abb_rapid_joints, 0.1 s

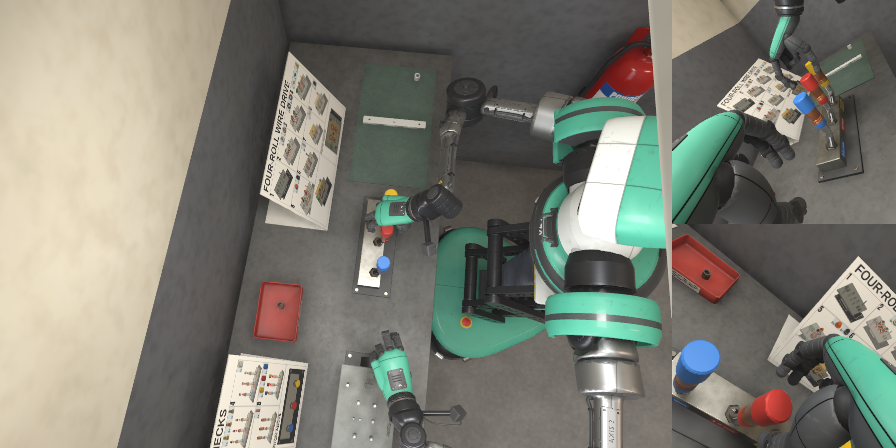R joints 74 24 -69 115 39 -103 75, 458 10 196, 1 0 -100, 100 0 1, 56, tips 15 11 124, 24 82 125, 6 83 125, -10 40 66, -22 39 59. L joints 17 100 -24 106 160 -55 -87, 418 304 208, 14 -38 -91, -32 86 -40, 37, tips 15 -21 124, 24 -73 125, 6 -73 125, -10 -41 66, -21 -40 59. Torso joints 281. Base. Camera 493 336 1281, 8 -28 -96, -99 -13 -5
T_ROB_R: MoveAbsJ [74.3,23.6,-68.6,114.9,39.1,-102.8,74.9], vmax, fine, tool0;
T_ROB_R: g_MoveTo 56.1;
T_ROB_R: Set_thumb [15.0,11.4,124.3];
T_ROB_R: Set_index [23.8,82.4,125.2];
T_ROB_R: Set_middle [6.0,82.6,125.4];
T_ROB_R: Set_ring [-9.7,40.3,66.0];
T_ROB_R: Set_little [-21.5,39.1,59.1];
T_ROB_L: MoveAbsJ [17.4,100.0,-24.5,106.1,160.4,-55.0,-87.2], vmax, fine, tool0;
T_ROB_L: g_MoveTo 37.5;
T_ROB_L: Set_thumb [14.7,-20.5,124.2];
T_ROB_L: Set_index [24.3,-72.9,125.3];
T_ROB_L: Set_middle [6.2,-73.1,125.1];
T_ROB_L: Set_ring [-10.2,-40.7,65.7];
T_ROB_L: Set_little [-21.0,-39.5,59.1];
Set_torso [280.7];
Set_base [0.0,0.0,0.0];

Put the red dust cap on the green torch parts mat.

T_ROB_R: MoveAbsJ [73.2,24.0,-69.5,115.0,37.7,-101.6,75.2], vmax, fine, tool0;
T_ROB_R: g_MoveTo 56.5;
T_ROB_R: Set_thumb [15.3,10.6,124.3];
T_ROB_R: Set_index [23.5,82.5,125.9];
T_ROB_R: Set_middle [5.8,82.7,125.6];
T_ROB_R: Set_ring [-9.8,40.9,65.4];
T_ROB_R: Set_little [-21.4,39.1,59.2];
T_ROB_L: g_MoveTo 37.3;
T_ROB_L: Set_thumb [14.8,-20.9,124.1];
T_ROB_L: Set_middle [6.2,-72.9,125.2];
T_ROB_L: Set_ring [-10.2,-40.6,65.4];
T_ROB_L: Set_little [-20.8,-39.5,59.1];
Set_base [0.1,0.0,0.0];
